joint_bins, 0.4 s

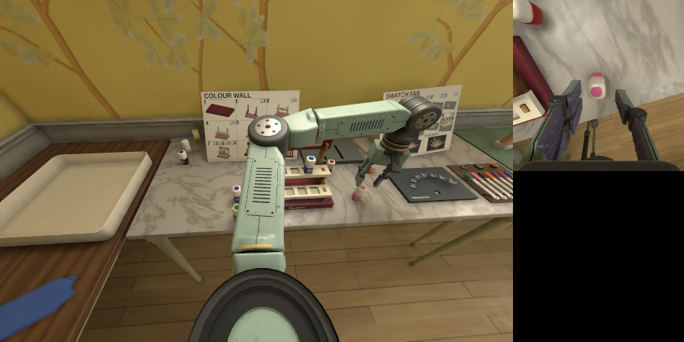R joints -7 100 84 89 80 97 109, 658 -343 102, 0 0 -100, -20 -98 0, 45. Torso joints 616. Base. Camera 236 7 547, 70 6 -71, 9 -100 0

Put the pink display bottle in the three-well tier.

126 125 131 133 131 124 126 97 128 128 128 128
